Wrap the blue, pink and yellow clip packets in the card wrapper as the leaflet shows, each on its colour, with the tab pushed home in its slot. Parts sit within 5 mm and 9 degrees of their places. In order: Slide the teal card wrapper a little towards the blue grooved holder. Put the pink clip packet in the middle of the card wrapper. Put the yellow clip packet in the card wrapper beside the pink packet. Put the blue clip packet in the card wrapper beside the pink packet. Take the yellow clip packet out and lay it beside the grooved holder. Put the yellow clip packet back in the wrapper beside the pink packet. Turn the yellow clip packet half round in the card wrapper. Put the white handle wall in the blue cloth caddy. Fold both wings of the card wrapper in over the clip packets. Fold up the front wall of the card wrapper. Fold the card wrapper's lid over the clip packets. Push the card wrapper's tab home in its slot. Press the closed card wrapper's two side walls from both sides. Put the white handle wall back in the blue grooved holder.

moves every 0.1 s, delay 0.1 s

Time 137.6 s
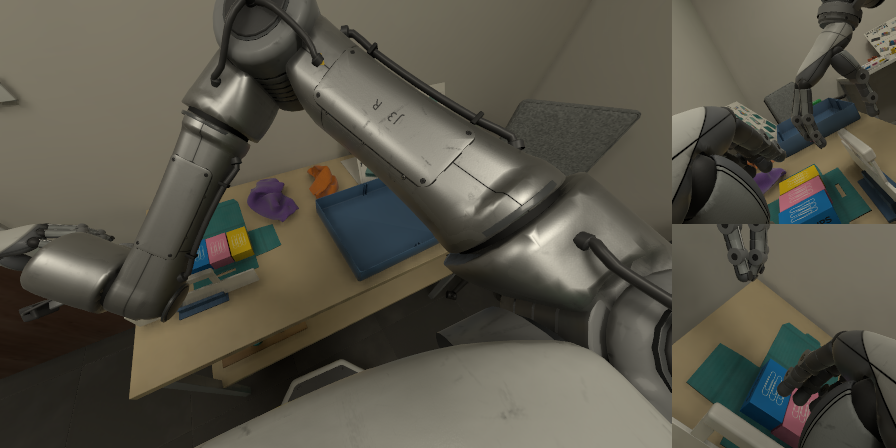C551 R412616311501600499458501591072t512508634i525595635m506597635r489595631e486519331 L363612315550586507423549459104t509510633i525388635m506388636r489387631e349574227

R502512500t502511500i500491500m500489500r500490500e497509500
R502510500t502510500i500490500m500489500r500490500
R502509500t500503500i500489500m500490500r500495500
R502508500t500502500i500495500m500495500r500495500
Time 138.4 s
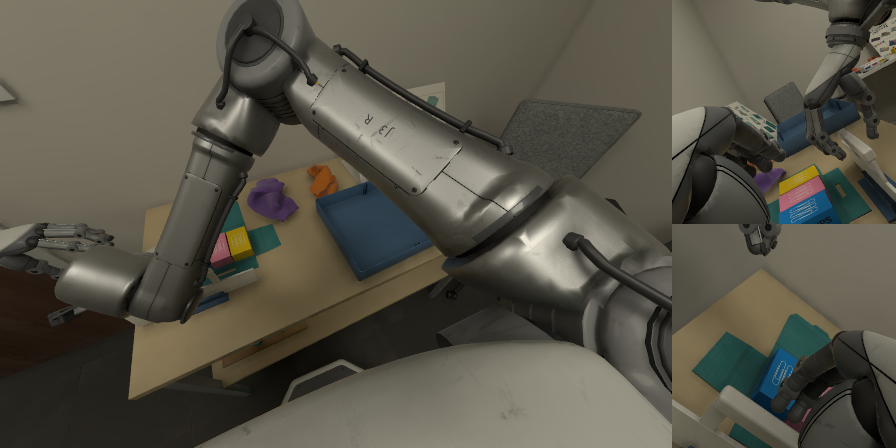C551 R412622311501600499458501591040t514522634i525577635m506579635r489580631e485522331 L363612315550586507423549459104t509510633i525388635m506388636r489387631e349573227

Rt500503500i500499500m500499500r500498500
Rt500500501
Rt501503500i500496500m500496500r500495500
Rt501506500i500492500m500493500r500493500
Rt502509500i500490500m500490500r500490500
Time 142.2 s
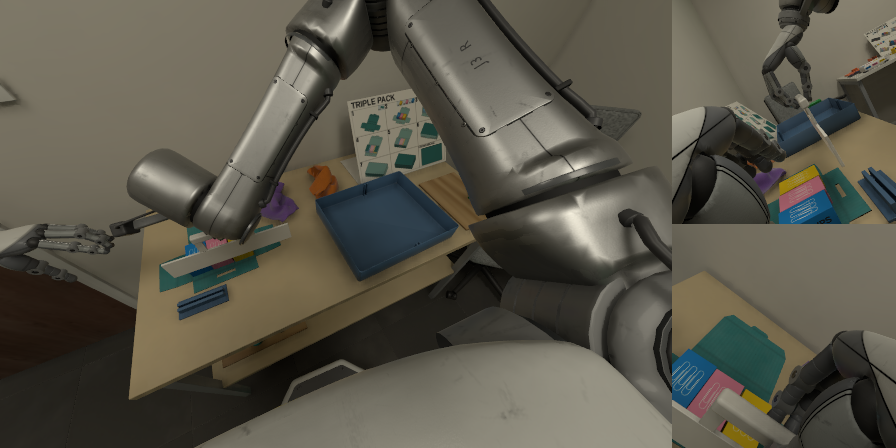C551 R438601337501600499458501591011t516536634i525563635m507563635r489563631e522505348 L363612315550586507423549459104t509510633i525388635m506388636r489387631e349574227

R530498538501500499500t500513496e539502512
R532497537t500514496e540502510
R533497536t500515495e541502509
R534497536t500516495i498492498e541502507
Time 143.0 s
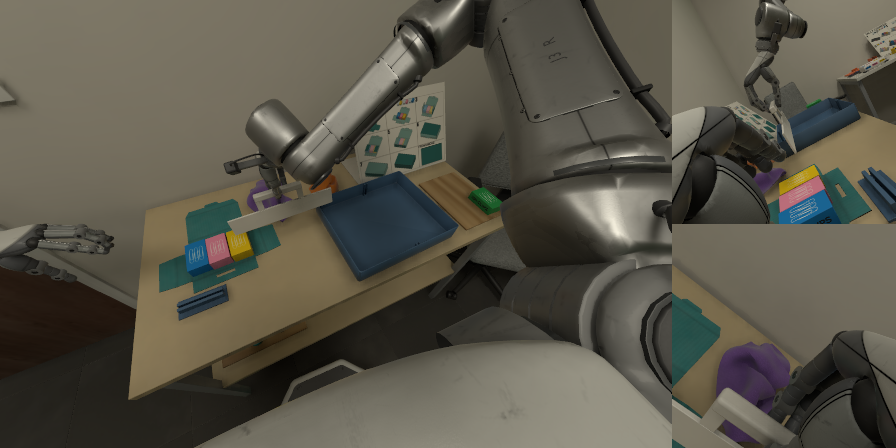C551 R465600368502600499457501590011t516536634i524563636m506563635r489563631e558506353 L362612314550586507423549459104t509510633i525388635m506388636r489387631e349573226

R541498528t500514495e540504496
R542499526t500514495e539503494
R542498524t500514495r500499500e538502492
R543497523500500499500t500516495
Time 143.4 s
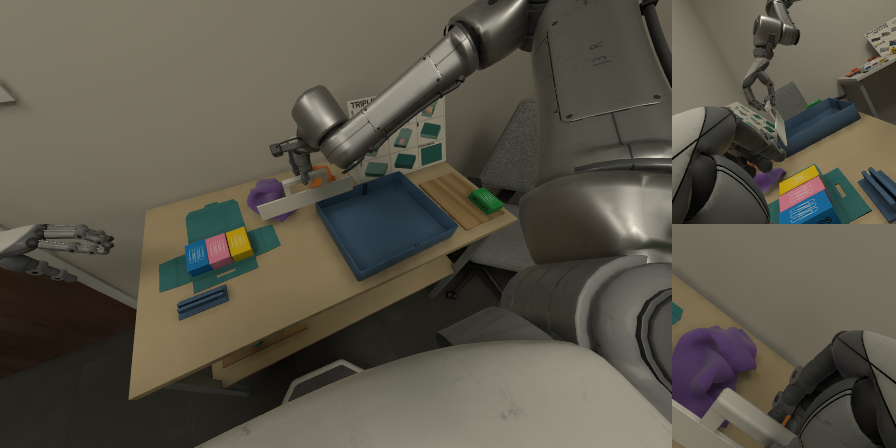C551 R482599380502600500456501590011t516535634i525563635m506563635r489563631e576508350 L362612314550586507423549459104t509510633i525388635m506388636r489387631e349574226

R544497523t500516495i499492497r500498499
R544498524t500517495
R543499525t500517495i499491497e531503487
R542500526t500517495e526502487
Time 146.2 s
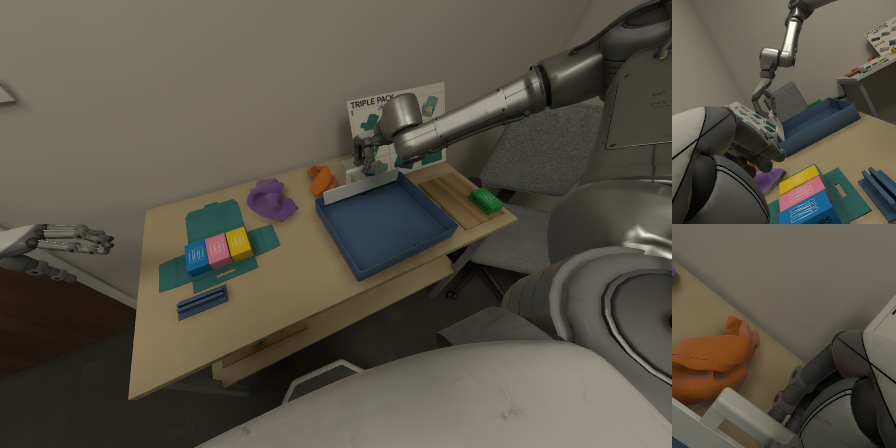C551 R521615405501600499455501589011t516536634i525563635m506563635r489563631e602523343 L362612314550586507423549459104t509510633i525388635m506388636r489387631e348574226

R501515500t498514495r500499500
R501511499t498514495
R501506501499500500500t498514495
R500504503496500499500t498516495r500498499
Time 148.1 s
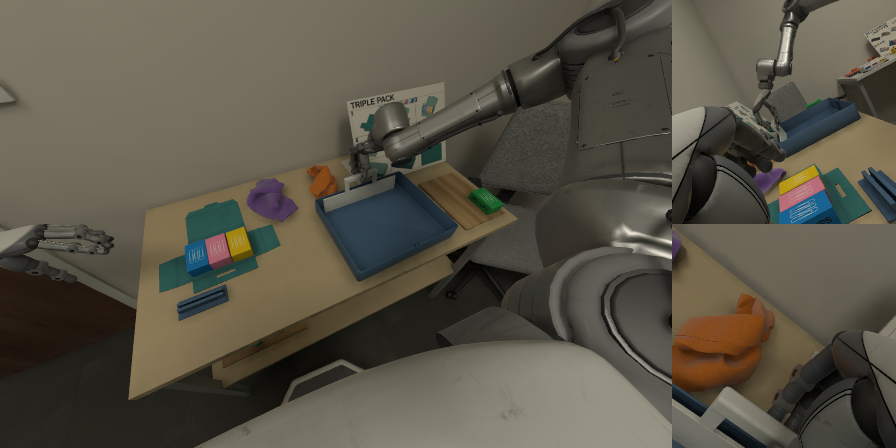C551 R520623408505599490455511589017t516533634i525566635m507566635r489566631e594522348 L362612314550586507423549459104t509510633i525388635m506388636r489387631e349574226

Rt498489500i500512500m500511501r500510500
Rt498489500i500511500m500511500r500511500
Rt498489500i500510500m500511500r500512500
Rt499494500m500508500
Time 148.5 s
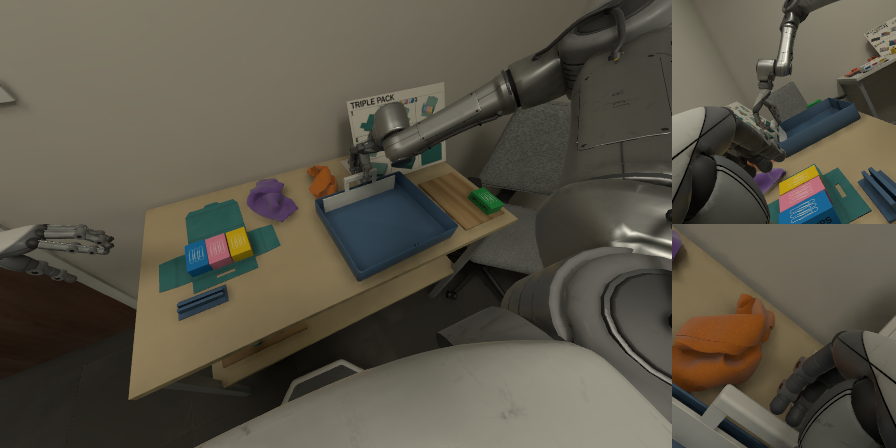C551 R520623408505599490455511589047t513519634i525582636m507581635r488582631e594522348 L362612314550586507423549459104t509510633i525388635m506388636r489387631e349574226

hold
hold
hold
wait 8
R500491499
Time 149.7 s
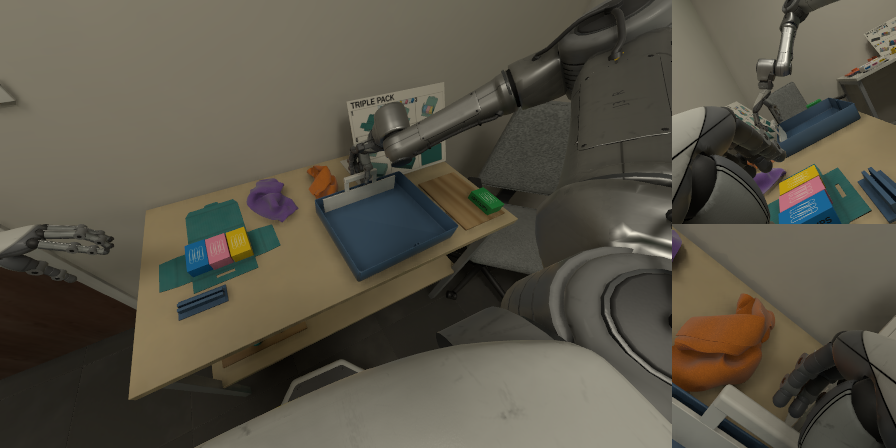C551 R520623408505599490455511589053t513516634i525585635m507586635r488586631e594522348 L362612314550586507423549459104t509510633i525388635m506388636r489387631e349574226

R500482499
R502476496
R504472493
R506469488
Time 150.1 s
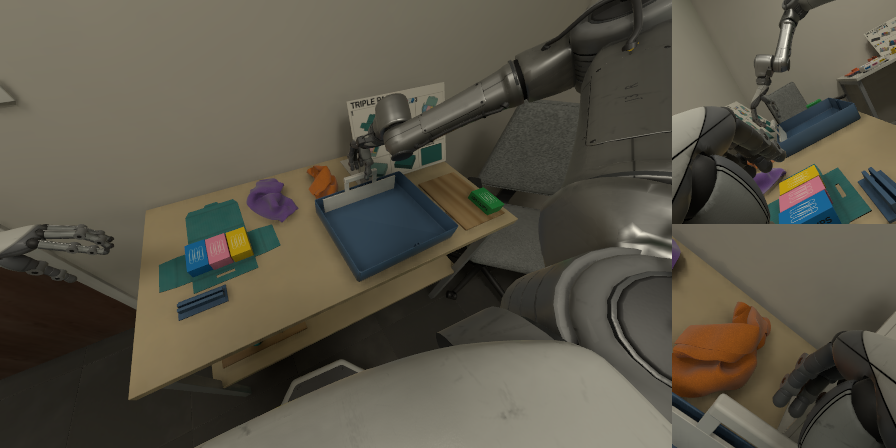C551 R520615407505599490455511589053t513516634i525585635m507586635r488586631e597517345 L362612314550586507423549459104t509510633i525388635m506388636r489387631e349574226

R507467484
R507473486
R505480490499500500500
R503490494
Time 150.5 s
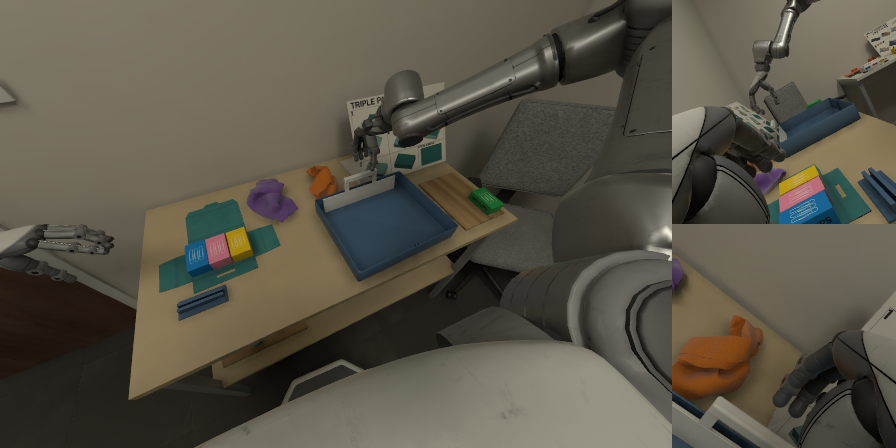C551 R523603401505599490456511589053t513516634i525585635m507586635r488586631e602511339 L362612314550586507423549459104t509510633i525388635m506388636r489387631e348574227

hold
hold
hold
R501499499 B500501501
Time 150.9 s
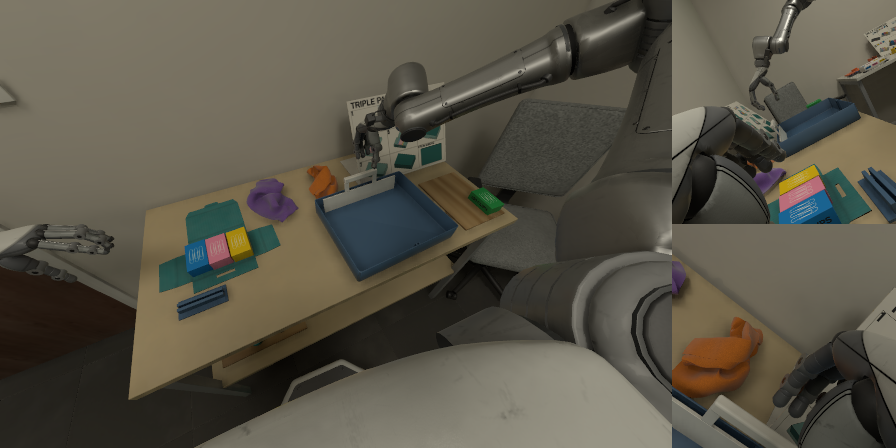C551 R523602401505599490456511589053t513516634i525585635m507586635r488586631e602511339 L362612314550586507423549459104t509510633i525388635m506388636r489387631e349574226

B501509509
B504523523
B506538539
B507549550
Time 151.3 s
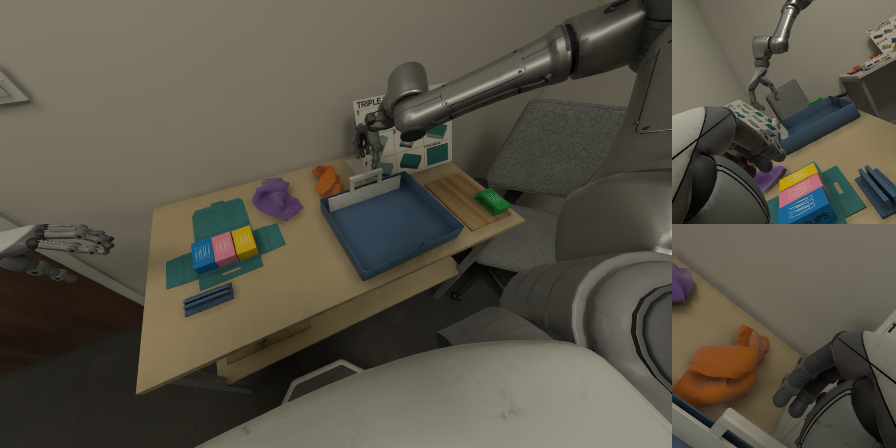C551 R522602401504599490455511589053t513516634i525585635m507586635r488586631e595511340 L361611314550587507422548459104t509510633i525388635m506388636r489387631e343574223

B507554555
B507553553
B506545546
B504532533
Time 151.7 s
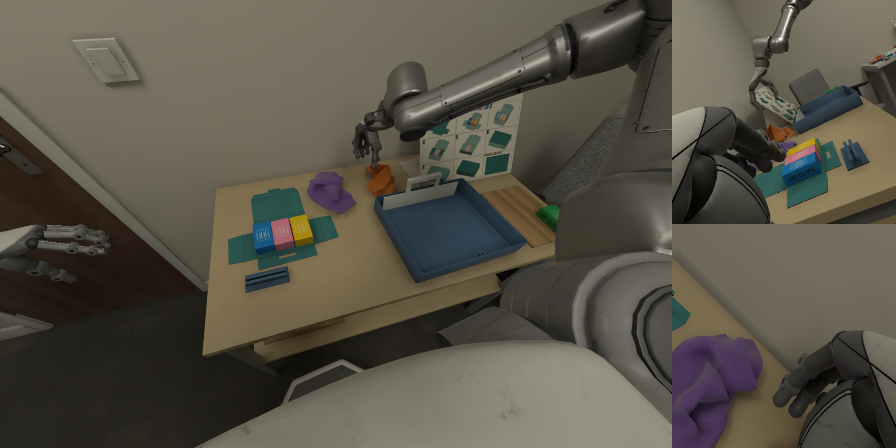C551 R523602401505599490456512589053t513516634i525585635m507586635r488586631e600510339 L363613314551586507423549459104t509510633i525388635m506388636r489387631e348573224

B502516517
hold
hold
hold
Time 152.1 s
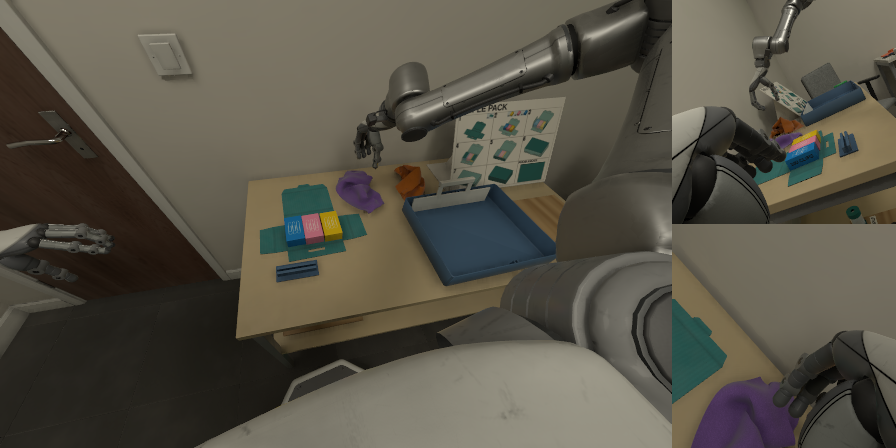C551 R524602401505599490456511589053t513516634i525585635m507586635r488586631e603511339 L363612315550586507423549459104t509510633i525388635m506388636r489387631e349574227

hold
hold
hold
hold
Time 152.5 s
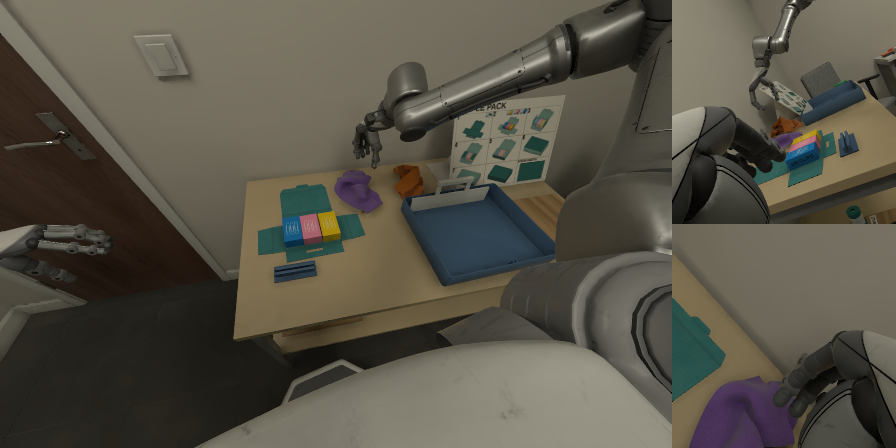C551 R523602401505599490456511589053t513516634i525585635m507586635r488586631e603511339 L362613314551586507423549459104t509510633i525388635m506388636r489387631e349574227

hold
hold
hold
Ri499501500
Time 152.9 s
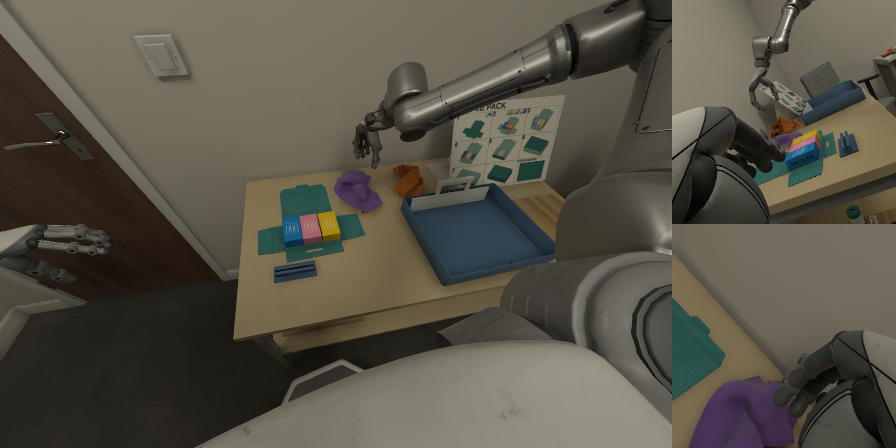C551 R523602401505599490456511589053t513516634i525585635m507586635r488586631e602511339 L362612314550586507423549459104t509510633i525388635m506388636r489387631e348574226

Rt499495501i498507501m499491496r500496499
Rt498486501i496515501m499472481r499477490
Rt497481500i494522499m499464461r500462470
Rt497481498i494519498m500475455r501465451
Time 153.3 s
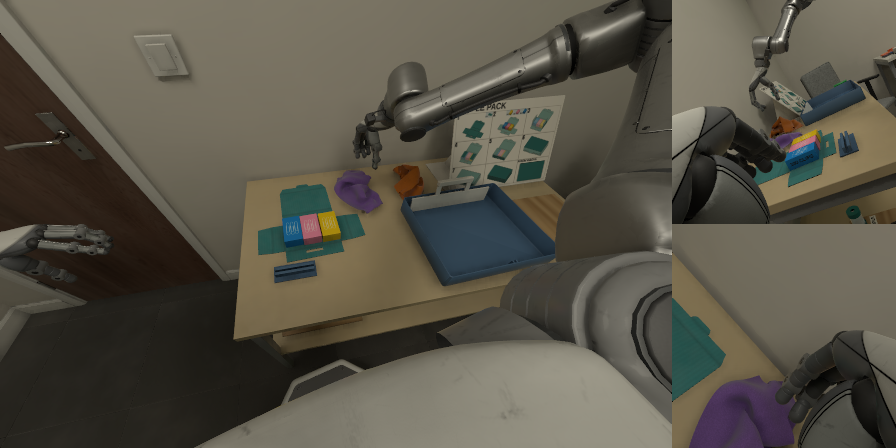C551 R523602401505599490456511589058t511506635i522597637m506564622r488569625e602511339 L362612314550586507423549459104t509510633i525388635m506388636r489387631e349574226

Rt498487498i496509499m501491468r502483454
Ri498504499m501499486
Rm501500495r500500491
Rr500500497
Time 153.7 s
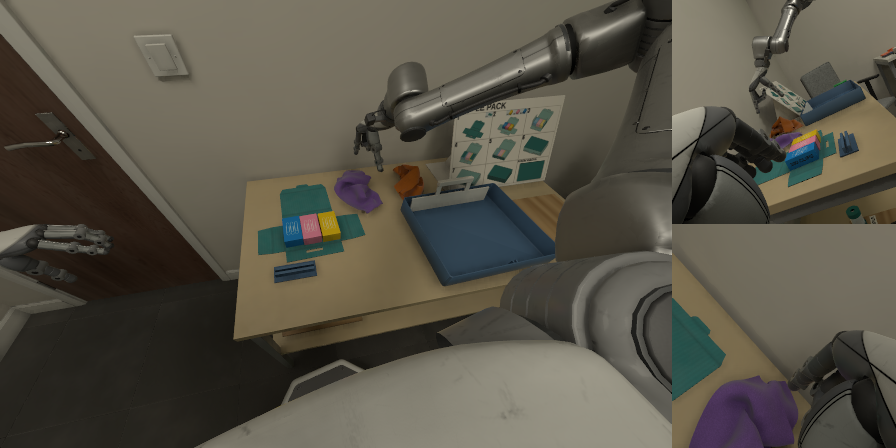C551 R523602401505599490456511589074t509490633i517612634m507548582r489543572e602511339 L362612314550586507423549459104t509510633i525388635m506388636r489387631e349574226

Rr500500499
Li498500500m499510500r500505501
Li495500500m499539489r499529498
Li493500500m499558465r499563474
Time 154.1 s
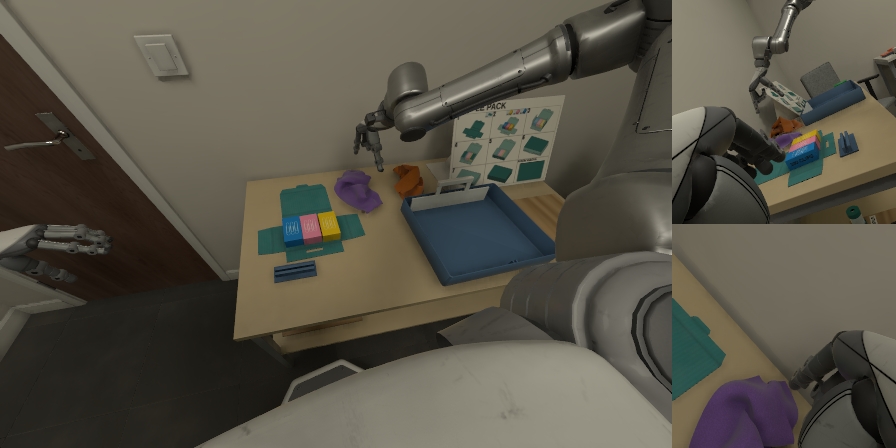C551 R523602401505599490456511589074t509490633i517613634m507548580r489543571e602511339 L362612314550586507423549459098t509510633i522388635m506405634r488398632e349574226

Li494500500m501548450r500560447
Lm501523460r505532450
Lr502507472
Lm501501493r500501492
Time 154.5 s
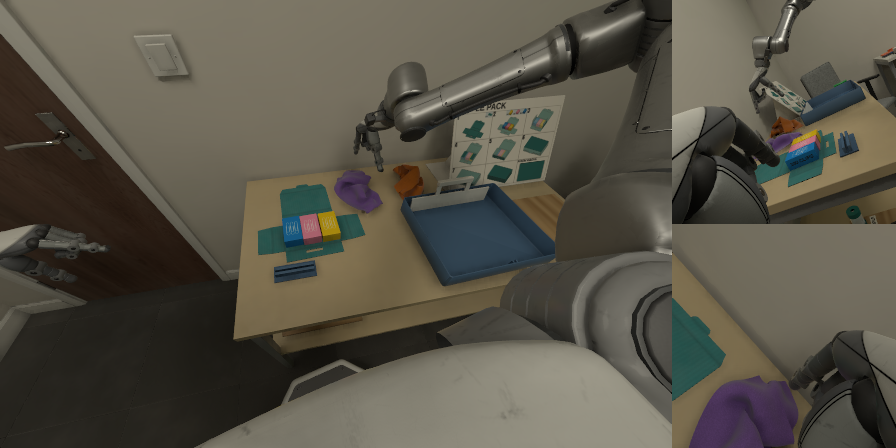C551 R523602401505599490456511589074t509490633i517613634m507548580r489543571e602511339 L362612314550586507423549459074t509510633i517388634m507453583r489457577e349574226

Lr500500494
Lm500500499
R499500497500498500500t501505501i500497501 L503499500t501495501i500507501
R496503492501495500500t501508501i499494501 L509499504500501500500t501492501i499511501
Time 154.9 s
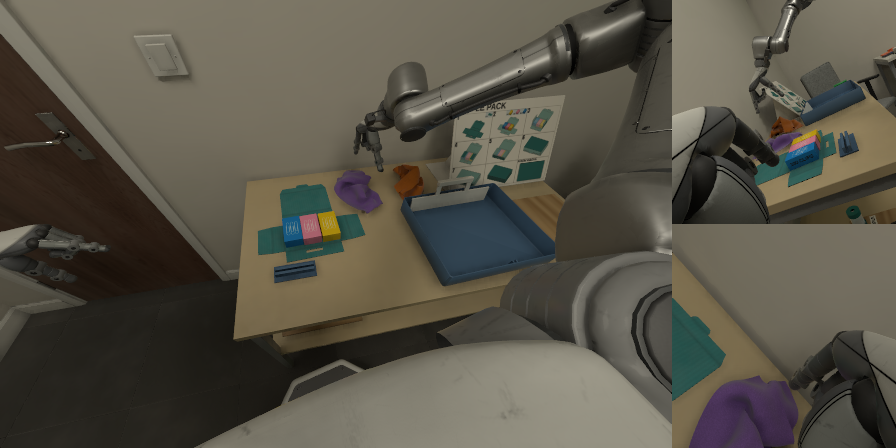C551 R523602401505599490455511588072t509491633i517612634m507548580r489543571e602511339 L362612315550586507423549459071t509509633i517390635m507453580r489457572e349574226

R492507485503491500500t501510500i499491501 L517499508500502500500t502490501i500512501
R489510479504486500500t502510500i500490500 L525498512500502500500t502490500i500510500
R487512476504483501500t502510499i500490500 L530498515500503500500t502490499i500505500
R487512475503483501500t502510496i500490498 L533498516500503500500t502491497i500505499
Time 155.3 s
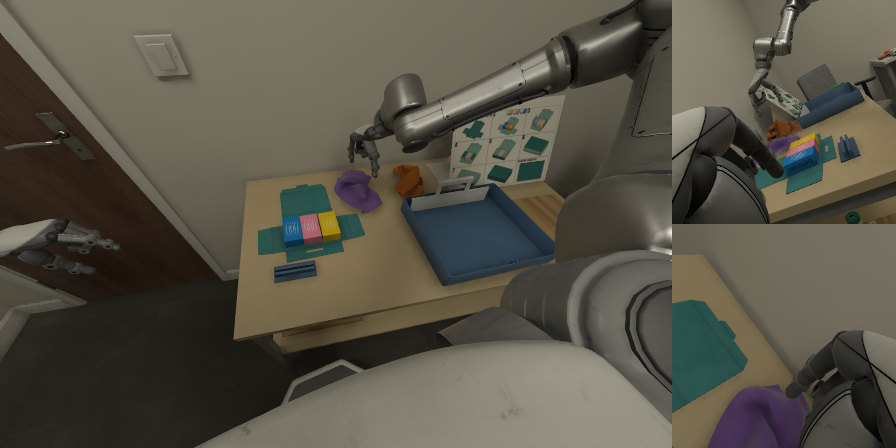C551 R518606393507600496439507579052t511505634i516599635m507548580r489543571e604514339 L372612320551586505421549462050t511495634i516404635m507453580r489457572e349576230

R486513475503483501500t502510492i500490494 L534499517501503500500t501497499i500504497e503506518
R485513474504482500500t502509490i500490491 L534499517501504500500t500498499i500502499
R486513474504482500500t502509492i500491490 L533499517500504500500t500495500i500505500m500500499r500500499
R485512474504482501500t501503496i500496495 L533498517500503500500t500499500i500501500m500500499r500500499
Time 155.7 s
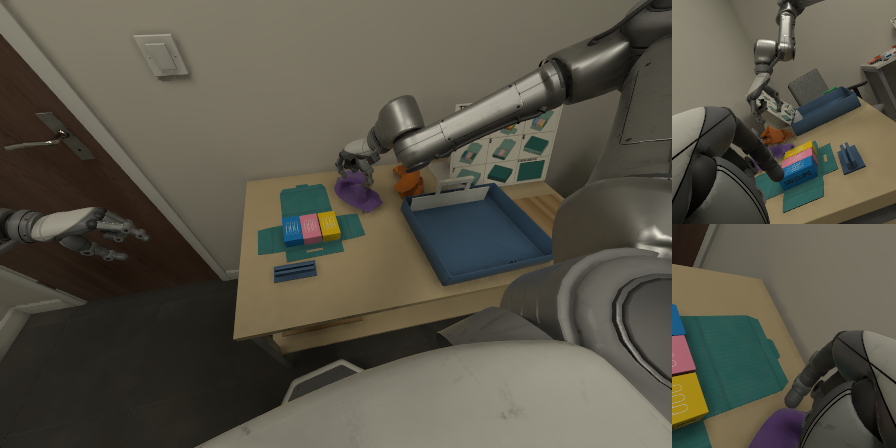C551 R511611383507600504421504561032t514518623i516584626m507548580r489543571e604518340 L385612327551586502419548467042t512489632i516409634m507453580r489457571e351578237

R486512475504483501500t500501499i500496498 L534498517501503500500t500497500i500504499
R486512474503483501500 L534499517501503500500t500494500i500507499m500500497r500500497e507506523
R486513474503482501500t500501500 L534499517501503500500t500493499m500500496
R487513475504482500500t500503500 L533499517500503500500t500495500r500500497
